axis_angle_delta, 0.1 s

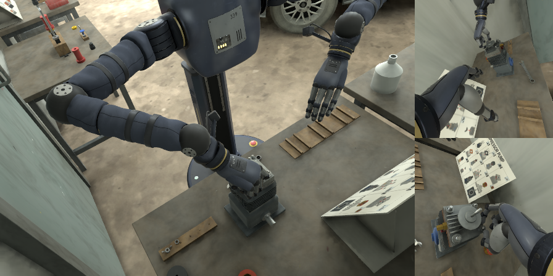R 523 -233 204, 0 0 -100, 71 71 0, 2, tips 10 35 104, 27 60 108, 7 45 70, -10 41 62, -21 41 56. L 439 76 248, 4 -19 -98, -47 87 -18, 96, tips 15 14 122, 21 -109 123, 4 -109 124, -13 -109 121, -28 -107 100. Base. Camera 896 -456 894, -63 25 -74, 52 84 -16

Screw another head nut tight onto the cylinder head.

right position: 0.1 -0.1 -0.2; gripper: 0.0; thumb: 0.1 0.5 0.0; index: -0.2 -0.7 -0.2; middle: 0.0 0.0 0.0; ring: 0.0 0.0 0.0; little: 0.1 0.0 -0.1
left position: 0.1 0.0 0.0; thumb: 0.0 0.0 0.0; index: 0.0 0.0 0.0; ring: 0.0 0.0 0.0; little: 0.0 0.0 -0.1
base: 0.0 0.0 0.0
